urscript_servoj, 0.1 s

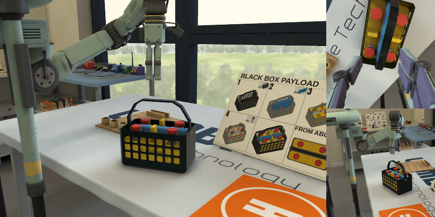R joints 1 109 63 109 61 108 -60, 423 -348 295, -2 1 -100, -86 -51 1, 59. Torso joints 616. Base. Camera -305 -938 414, 77 59 -24, 61 -79 -1
servoj([0.0201, 1.8982, 1.1018, 1.8938, 1.0702, 1.8774, -1.0388])
rq_move(130)
set_torso([0.616])
set_base([0.000, 0.000, 0.0000])

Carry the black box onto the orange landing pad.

servoj([0.0420, 1.9102, 1.1362, 1.9040, 1.0900, 1.8386, -0.8515])
